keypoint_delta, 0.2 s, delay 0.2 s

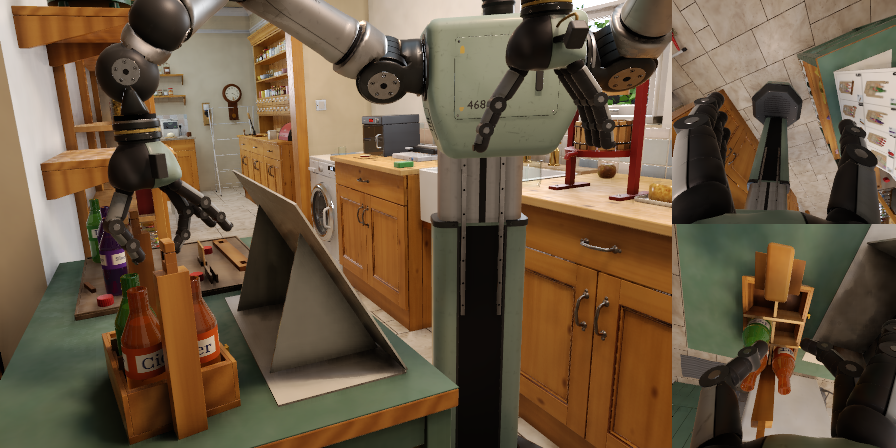R -261 180 671, 2 100 1, 72 -2 70, 37, tips 0 -28 145, 23 102 129, 0 27 146, -23 102 129. L 263 52 652, 0 100 0, -100 0 8, 126, tips 0 76 145, 23 -74 147, 0 -74 147, -23 -74 147. Base. Camera 1227, -1 23 97, 100 5 0

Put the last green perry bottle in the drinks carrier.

R500499501497500497503500503t500500500i500500500m500500500r500500500 L500499502 B419432579
